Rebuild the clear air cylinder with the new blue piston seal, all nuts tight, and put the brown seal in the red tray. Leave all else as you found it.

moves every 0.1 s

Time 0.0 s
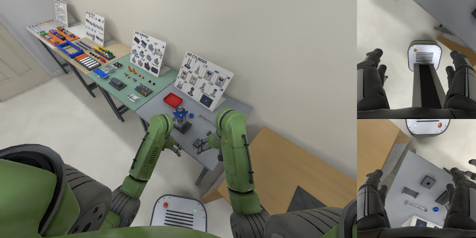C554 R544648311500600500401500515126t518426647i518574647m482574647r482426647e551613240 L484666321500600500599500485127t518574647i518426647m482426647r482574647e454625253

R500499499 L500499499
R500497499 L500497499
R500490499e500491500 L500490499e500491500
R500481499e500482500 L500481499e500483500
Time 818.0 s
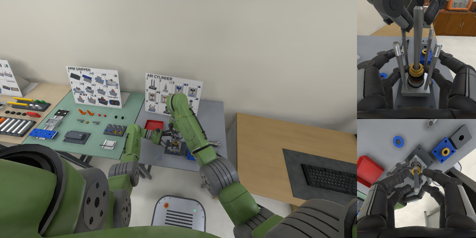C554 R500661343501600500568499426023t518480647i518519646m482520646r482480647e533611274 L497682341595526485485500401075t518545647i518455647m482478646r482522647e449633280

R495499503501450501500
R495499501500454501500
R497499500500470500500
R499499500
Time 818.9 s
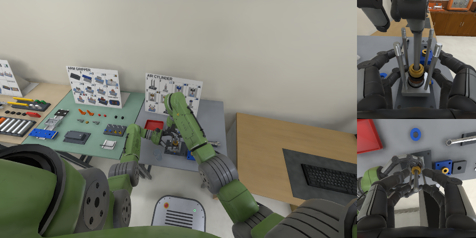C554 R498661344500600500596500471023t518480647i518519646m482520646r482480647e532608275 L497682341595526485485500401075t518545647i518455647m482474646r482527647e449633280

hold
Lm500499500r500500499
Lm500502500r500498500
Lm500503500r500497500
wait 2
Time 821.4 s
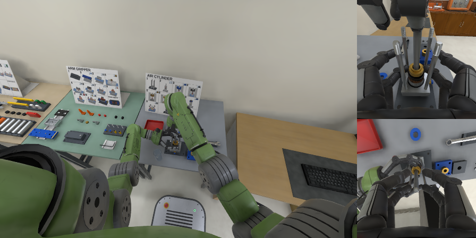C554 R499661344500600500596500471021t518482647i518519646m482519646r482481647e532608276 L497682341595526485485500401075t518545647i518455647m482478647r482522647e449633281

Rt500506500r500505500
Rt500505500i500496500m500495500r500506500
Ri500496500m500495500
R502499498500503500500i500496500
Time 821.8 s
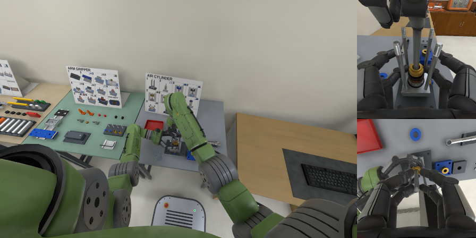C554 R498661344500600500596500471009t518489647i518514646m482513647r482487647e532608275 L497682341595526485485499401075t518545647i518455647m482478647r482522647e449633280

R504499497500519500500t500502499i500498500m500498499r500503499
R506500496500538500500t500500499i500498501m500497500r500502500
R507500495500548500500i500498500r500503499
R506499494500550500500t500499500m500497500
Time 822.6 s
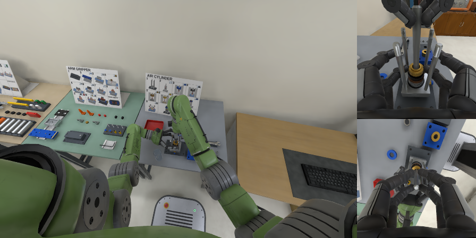C554 R502661341500600500512500401005t518489646i518511647m482510647r482489647e534615272 L497682341595526485485500401075t518545647i518455647m482478647r482521647e449633280

R500500491500550500500m500498499r500503499
R499500492500550500500 L499499499
R497500493499550500500m500499500
R496500493499549500500r500502499
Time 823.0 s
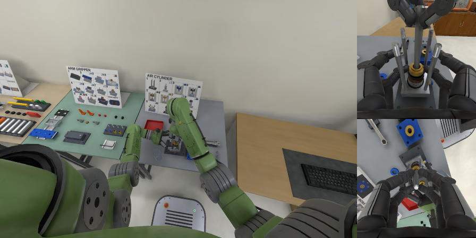C554 R501661338500600500436500423005t518489646i518511647m482510647r482490647e534619271 L497682341595526485485500401075t518545647i518455647m482478647r482522647e449633280

R495500494499549500500
R494499494500550500500m500500499
R493499496500550500500 L500498500
R494499497500546500500
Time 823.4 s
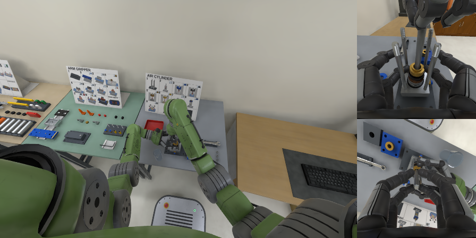C554 R498662336500600500403500475005t518489646i518511647m482510646r482490646e533623271 L497682340595526485485499401075t518545647i518455647m482479647r482523647e449633280

R496499498500530500500
Rm500500501r500501500
hold
hold
Rt500494501i500506500m500507500r500493500
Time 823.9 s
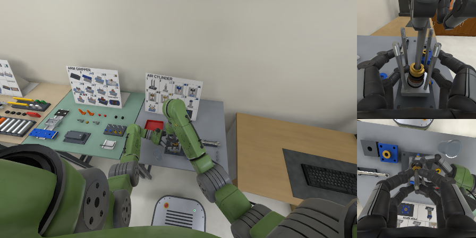C554 R497661336500600500400500501005t518489646i518511647m482511647r482490646e532624271 L497682340595526485485499401075t518545647i518455647m482480647r482523647e449633280

Rt500491501i500509500m500511500r500489500
Rt500492500r500488499
Rm500505500r500493500
Rm500501500r500498501
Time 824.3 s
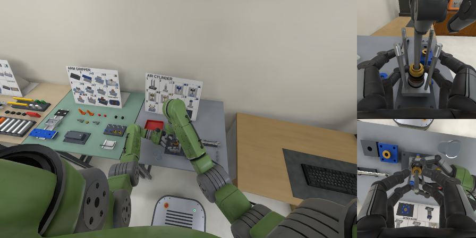C554 R497662336500600500400500501021t518481647i518518647m482520647r482480646e532624271 L497682341595526485485500401075t518545647i518455647m482479647r482523647e449633280

Rm500499500r500501501
R503499499500490500500
R506499499500471500500e503491498 Le500501501
R508499500500456500500
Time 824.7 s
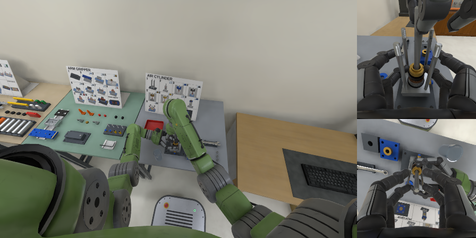C554 R498662336500600500400500491023t518480646i518519647m482520647r482480647e533622271 L497682341595526485485500401075t518545647i518455647m482479647r482522647e449633280

R508499502500451500500
R508500503500450500500
R507499504500450500500
R505499505500450500500
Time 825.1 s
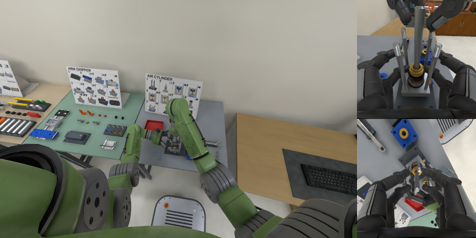C554 R501662337500600500437500423023t518480646i518519647m482520647r482480647e534619271 L497682341595526485485499401075t518545647i518455647m482479647r482522647e449634280

R504499505500450500500
R503499506501450500500
R502499506501451500500
R500499506500451501500
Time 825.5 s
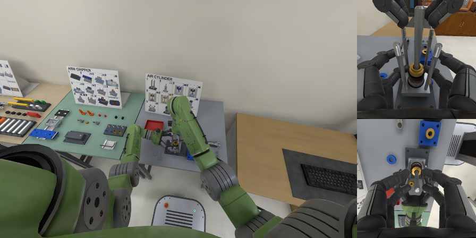C554 R502662340500600500503500400023t518480646i518519647m482520647r482480647e534615272 L497682341595526485485500401075t518545647i518455647m482479647r482522647e449634280

R499500506500450500500
R498499506501450500500
R496499504501450500500
R495499504500450501500
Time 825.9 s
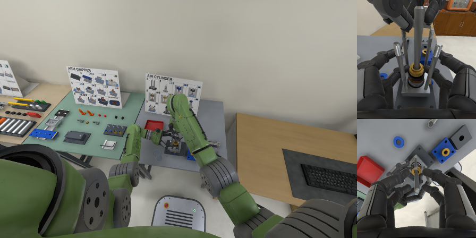C554 R501662343501600500568500426023t518480646i518519647m482520647r482480647e533612274 L497682341595526485485499401075t518545647i518455647m482479647r482522647e449634280

R494499502500450501500
R496498502501461500500
R498499500501480500500
hold
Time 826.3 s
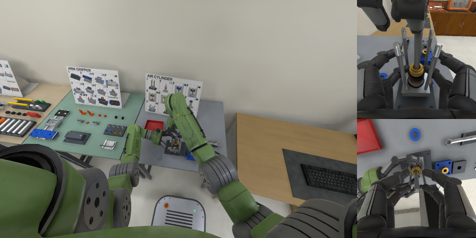C554 R499662344500600500596500471023t518480646i518519647m482520647r482480647e532609275 L497682341595526485485500401075t518545647i518455647m482479647r482522647e449634280

hold
hold
Rt500505500i500494500m500494500r500506500
hold
Rm500494500r500506500
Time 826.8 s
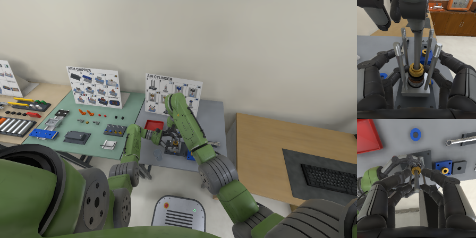C554 R499662344500600500596500471018t518483646i518517647m482517647r482483647e532609275 L497682341595526485485500401075t518545647i518455647m482479647r482522647e449634280

Rt500505501i500495500m500495500r500506500
Rt500501500i500498499m500498499r500502499
Rt500508497i500488495m500487495r500512495
Rt500515492i500476488m500475487r500524487
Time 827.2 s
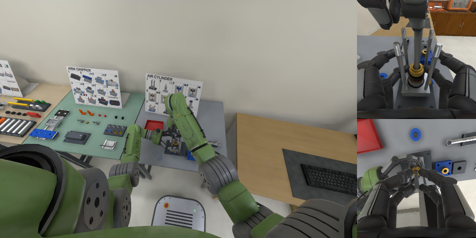C554 R499662344500600500596500471006t518488646i518510646m482512647r482488646e532609275 L497682341595526485485500401075t518545647i518455647m482479647r482522647e449634280

Rt500522487i500468480m500465479r500534479
Rt500519489m500465478r500535478
Rt500517490i500476484m500467479r500533479
Rt500517490
hold
Rt500518490i500475484m500466479r500534479
Rt500518489i500475483m500466478r500534478
R502499498500510500500r500535478
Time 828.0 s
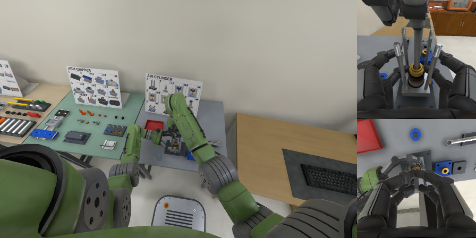C554 R499662344500600500596500471000t518493644i518503642m482510646r482489646e532609275 L497682341595526485485500401075t518545647i518455647m482479647r482522647e449634280

R505499497500529500500r500534478
R507498495500544500500m500465477r500535478
R507499494500550500500t500519489i500474482r500535477
R506499493500550500500m500464476r500536477 L501499498
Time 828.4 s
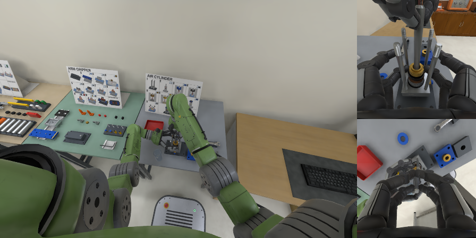C554 R501662343500600500568500426000t518493643i518503642m482510646r482489646e533612274 L497682341595526485485500401075t518545647i518455647m482478647r482522647e449634280

R505499491500550501500
R503499491500550500500m500465477
R501499491499550500500r500535477 L501499499
R500499492499550500500
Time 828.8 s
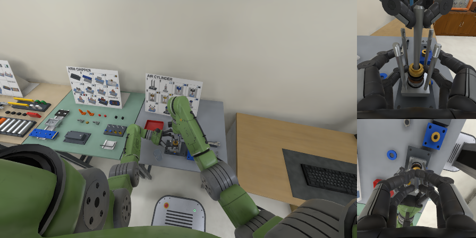C554 R502662340500600500503500400000t518493644i518503642m482510646r482489646e534616272 L497682341595526485485500401075t518545647i518455647m482478647r482522647e449634280

R500499492500550500500i500474483
R498499492500549500500t500518489r500535478
R497499492500550500500
R496498493500550500500
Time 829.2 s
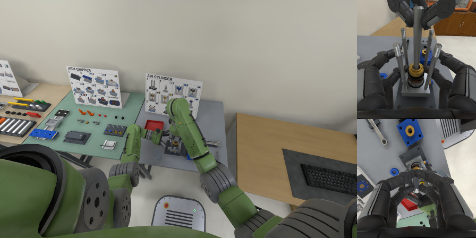C554 R501662337500600500436500423000t518493643i518503642m482510646r482489646e534620270 L497682341595526485485499401075t518545647i518455647m482478647r482522647e449634280

R495498494500550500500t500519489r500535477
R494498496500550500500i500474482
R494499497500550500500e497501502 Le500501501
R495499498500539501500
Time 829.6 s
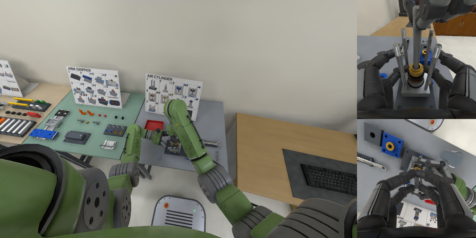C554 R498662336500600500403500475000t518493644i518503642m482510646r482489646e533623271 L497682341595526485485500401075t518545647i518455647m482478647r482522647e449634280

R498499498500520501500
hold
hold
Rt500518489i500475483r500535478
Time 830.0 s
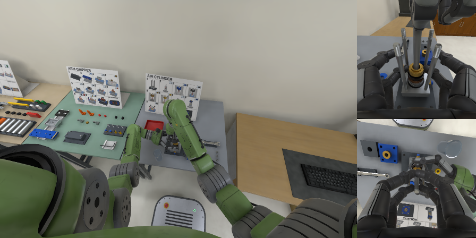C554 R497662336499600500400499501000t518493643i518503642m482510646r482489646e533623271 L497682341595526485485500401075t518545647i518455647m482478647r482522647e449634280

Rt500511493i500483490m500474485r500526485
Rt500498500i500501500m500493496r500507496
Rt500489503i500515504m500507501r500493501
Rt500489503i500516504m500509501r500491501
Rm500510501r500491501
